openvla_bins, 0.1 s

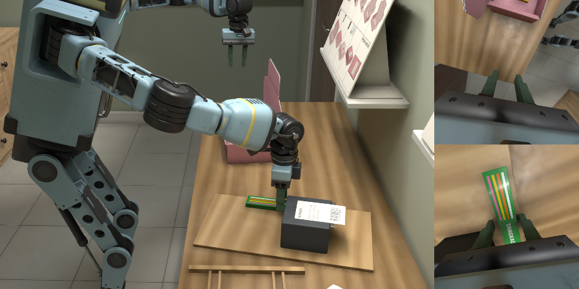R 171 148 1320, 2 89 46, 24 -45 86, 54. L 73 -294 1799, -2 89 46, -100 2 -7, 36. Base. Camera 770, -1 -89 -46

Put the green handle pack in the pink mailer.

128 129 128 128 128 128 124 128 128 128 128 128 128 83 128 128 128
